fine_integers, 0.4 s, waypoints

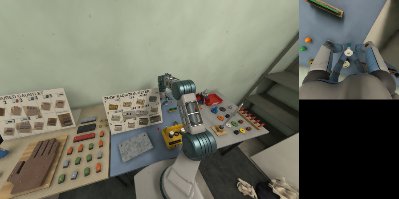R 649 -132 49, 0 0 -100, 40 92 0, 20, tips 0 -20 157, 18 0 157, 0 19 157, -21 0 157. Base. Camera 21 142 724, 71 -19 -68, -25 -97 0
64949,-13169,4905,6442,30725,-26,1968,0,-2016,15686,1838,0,15667,0,1852,15701,-2062,0,15721,0,0,0

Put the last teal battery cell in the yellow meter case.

64596,-13775,7067,5726,30868,-25,517,0,-599,15046,-32,0,14610,0,-283,14516,66,0,14570,0,7,2
